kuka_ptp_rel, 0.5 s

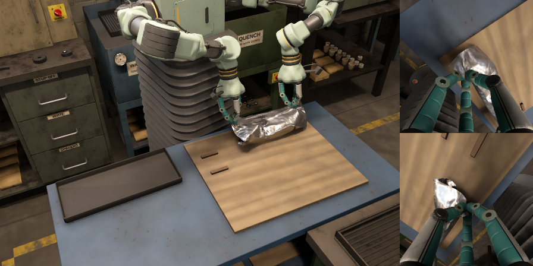R joints 106 16 -117 126 -129 84 99, 416 -55 90, 26 -5 -96, -95 18 -27, 0, tips 0 -8 149, 5 5 150, -4 5 147. L joints 85 45 -94 125 -141 97 42, 465 174 84, 27 -5 -96, 94 -19 27, 0, tips 0 8 148, 4 -5 148, -5 -4 149. Torso joints 377. Camera 1253 -711 921, -65 40 -64, 55 83 -4

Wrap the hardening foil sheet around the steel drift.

R: PTP_REL {A1 -1.69, A2 -2.30, A3 -2.04, A4 1.40, A5 -5.77, A6 1.68, A7 4.64}
R: GRIP(45.1)
L: PTP_REL {A1 -2.12, A2 0.64, A3 -1.20, A4 2.31, A5 -4.93, A6 -0.91, A7 2.80}
L: GRIP(43.3)
